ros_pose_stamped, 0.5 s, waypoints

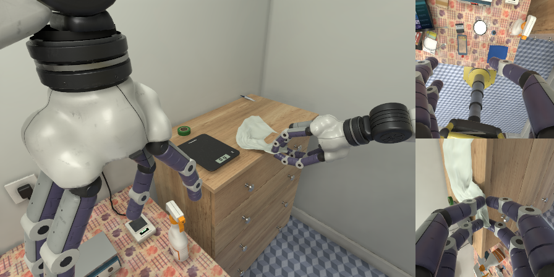R 738 -513 992, 78 21 -59, -57 -16 -81, 0, tips 30 -10 235, 29 14 236, -29 8 236, -29 -15 235. L 572 88 1181, 3 1 -100, 29 -96 0, 112, tips 29 21 240, 29 -117 234, -29 -117 234, -29 117 235. Camera 308 116 1485, 71 -47 -52, -57 -82 -2
right_pose: {position: {x: 0.7377, y: -0.5131, z: 0.9924}, orientation: {x: -0.709, y: 0.542, z: -0.275, w: 0.358}}
right_gripper: {position: 0.0000}
right_thumb: {thumb_x: 0.0297, thumb_y: -0.0096, thumb_z: 0.2348}
right_index: {index_x: 0.0295, index_y: 0.0138, index_z: 0.2355}
right_middle: {middle_x: -0.0295, middle_y: 0.0080, middle_z: 0.2357}
right_ring: {ring_x: -0.0295, ring_y: -0.0146, ring_z: 0.2347}
left_pose: {position: {x: 0.5723, y: 0.0881, z: 1.1815}, orientation: {x: -0.989, y: -0.145, z: -0.014, w: 0.002}}
left_gripper: {position: 0.1121}
left_thumb: {thumb_x: 0.0295, thumb_y: 0.0208, thumb_z: 0.2398}
left_index: {index_x: 0.0295, index_y: -0.1169, index_z: 0.2345}
left_middle: {middle_x: -0.0295, middle_y: -0.1169, middle_z: 0.2345}
left_ring: {ring_x: -0.0295, ring_y: 0.1168, ring_z: 0.2345}

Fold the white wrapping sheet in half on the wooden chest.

right_pose: {position: {x: 0.7374, y: -0.5136, z: 0.9920}, orientation: {x: -0.709, y: 0.541, z: -0.275, w: 0.358}}
right_thumb: {thumb_x: 0.0295, thumb_y: 0.0053, thumb_z: 0.2273}
right_index: {index_x: 0.0295, index_y: -0.0094, index_z: 0.2244}
right_middle: {middle_x: -0.0295, middle_y: -0.0162, middle_z: 0.2236}
right_ring: {ring_x: -0.0295, ring_y: 0.0079, ring_z: 0.2247}
left_pose: {position: {x: 0.6434, y: 0.0014, z: 1.1781}, orientation: {x: -0.990, y: -0.058, z: -0.125, w: 0.007}}
left_gripper: {position: 0.1026}
left_thumb: {thumb_x: 0.0295, thumb_y: 0.0106, thumb_z: 0.2329}
left_ring: {ring_x: -0.0295, ring_y: 0.1169, ring_z: 0.2345}
